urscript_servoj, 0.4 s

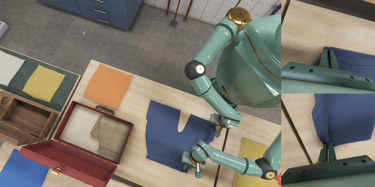R joints 96 -16 -111 93 109 -83 94, 306 134 25, 0 1 -100, 64 -76 -1, 4. L joints 60 34 -62 93 66 -115 126, 582 258 21, 38 32 -87, 64 -77 -1, 7. Torso joints 283. Base. Camera 748 37 1060, -14 -25 -96, -87 49 0
servoj([1.6785, -0.2736, -1.9400, 1.6268, 1.8976, -1.4405, 1.6399]) # right
rq_move(245) # right
servoj([1.0388, 0.5932, -1.0816, 1.6273, 1.1480, -2.0024, 2.1918]) # left
rq_move(240) # left
set_torso([0.283])
set_base([0.000, 0.000, 0.0000])

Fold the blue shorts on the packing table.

servoj([1.7483, -0.2123, -1.8761, 1.6867, 1.9763, -1.4640, 1.6199]) # right
rq_move(252) # right
servoj([1.0670, 0.5740, -1.0745, 1.6194, 1.1975, -2.0802, 2.2084]) # left
rq_move(242) # left
set_base([0.000, 0.000, -0.0001])
